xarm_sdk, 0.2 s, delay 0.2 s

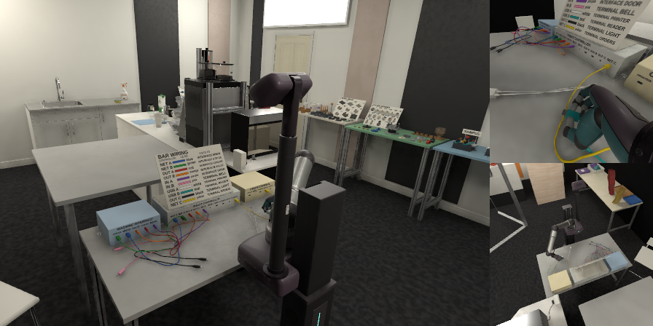R 442 -299 32, -31 42 -85, 81 59 0, 4, tips 18 33 106, 19 59 109, 6 45 62, -10 43 56, -22 42 51. Base. Camera -656 796 901, 73 -59 -34, -62 -78 4
arm.set_servo_cartesian([442.2, -298.9, 32.2, -179.8, -31.3, 126.1])
arm.set_gripper_position(39)
arm.move_thumb(17.6, 33.0, 106.4)
arm.move_index(18.6, 59.5, 108.5)
arm.move_middle(6.0, 45.3, 62.4)
arm.move_ring(-10.2, 42.7, 55.6)
arm.move_little(-22.0, 42.1, 50.9)
base.move(0.0, 0.0, 0.0)

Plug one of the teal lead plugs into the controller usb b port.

arm.set_servo_cartesian([497.8, -243.4, 58.8, -179.9, -40.3, 105.0])
arm.set_gripper_position(0)
arm.move_thumb(18.6, 40.3, 103.0)
arm.move_index(19.7, 51.0, 104.0)
arm.move_middle(6.0, 45.3, 62.3)
arm.move_ring(-10.7, 42.0, 56.0)
arm.move_little(-21.6, 42.1, 51.0)
base.move(0.2, 0.1, 0.0)
